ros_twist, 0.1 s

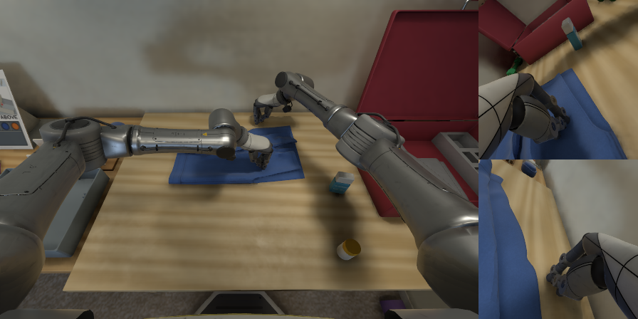R 827 -92 824, 5 9 -99, 47 88 10, 0, tips 20 58 130, 28 60 137, 5 46 130, -12 56 132. L 584 -78 823, 1 -9 -100, -18 98 -9, 0, tips 19 -53 131, 27 -57 137, 5 -41 129, -11 -52 131. Base. Head 0 50. Camera 134 0 1404, 63 0 -77, 0 -100 0

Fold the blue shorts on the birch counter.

right_twist: {linear: {x: -0.013, y: -0.001, z: 0.049}, angular: {x: 0.00, y: 0.00, z: 0.00}}
right_gripper: {position: 0.000}
right_thumb: {thumb_x: 0.000, thumb_y: 0.000, thumb_z: 0.000}
right_index: {index_x: 0.000, index_y: 0.000, index_z: 0.000}
right_middle: {middle_x: 0.000, middle_y: 0.000, middle_z: 0.000}
right_ring: {ring_x: 0.000, ring_y: 0.000, ring_z: 0.000}
left_twist: {linear: {x: -0.003, y: 0.003, z: 0.049}, angular: {x: 0.00, y: 0.00, z: 0.00}}
left_gripper: {position: 0.000}
left_thumb: {thumb_x: -0.009, thumb_y: 0.004, thumb_z: 0.000}
left_index: {index_x: 0.000, index_y: 0.000, index_z: 0.000}
left_middle: {middle_x: 0.000, middle_y: 0.000, middle_z: 0.000}
left_ring: {ring_x: 0.000, ring_y: 0.000, ring_z: 0.000}
cmd_vel: {linear: {x: 0.000, y: 0.000}, angular: {z: 0.00}}
head: {pan: 0.00, tilt: 0.00}
